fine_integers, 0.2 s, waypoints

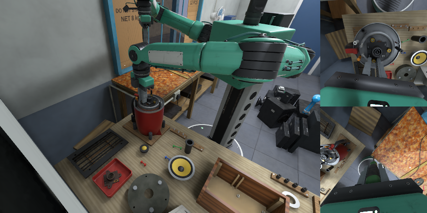R 499 -296 401, 0 0 -100, -26 -97 0, 29. L 639 -5 219, 0 0 -100, -20 98 0, 15. Base. Camera 837 516 602, -39 -69 -61, -88 46 4
49892,-29620,40130,31112,-4047,-35,2896,63938,-541,21876,-3218,31221,-1,1524,0,0,0

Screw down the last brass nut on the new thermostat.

49877,-29604,40168,31112,-4047,-33,0,63975,-527,21525,-9570,29884,-30,1524,4,-6,-2
